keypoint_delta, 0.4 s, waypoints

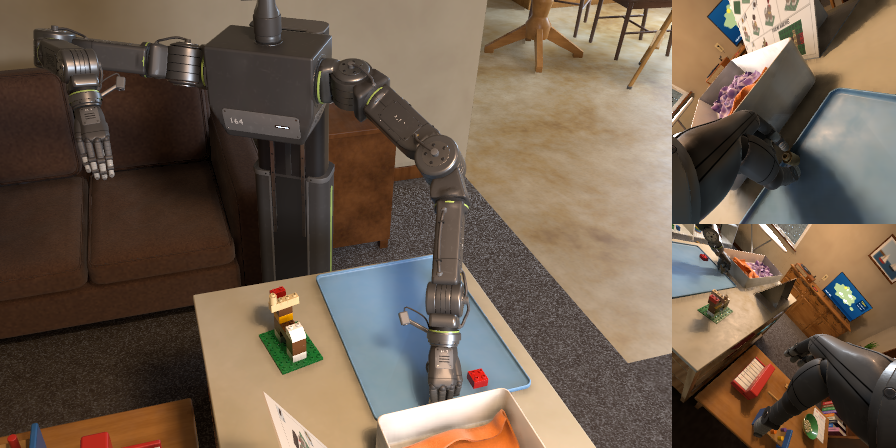R -472 697 1227, 0 100 0, 38 0 -93, 81, tips 13 -10 103, 18 89 104, 3 90 105, -11 90 102, -24 88 86. L 204 1032 891, 0 100 0, 4 0 100, 14, tips 13 -21 104, 12 -58 106, 6 -37 62, -8 -34 55, -18 -33 50. Base. Camera 1054, 1 57 82, 100 -1 0

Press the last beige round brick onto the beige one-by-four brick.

R500500500t500500500i500500500m500500500r500500500 L498499501501500486503499513t500490501i501508499m500500500r500500499l500500500 B500500500
